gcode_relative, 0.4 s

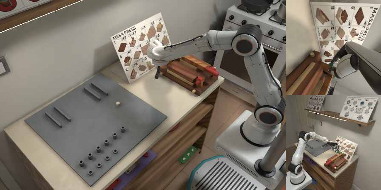R 708 -22 133, -1 -83 -56, 99 6 -10, 6, tips 22 47 176, 23 84 178, 9 64 89, -14 61 80, -31 59 72. Base. Camera -102 957 1070, 51 -49 -71, -69 -72 1

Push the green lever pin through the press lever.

G91 G1 X1.0 Y-13.6 Z0.5 A0.0 B0.0 C0.0 S0.0
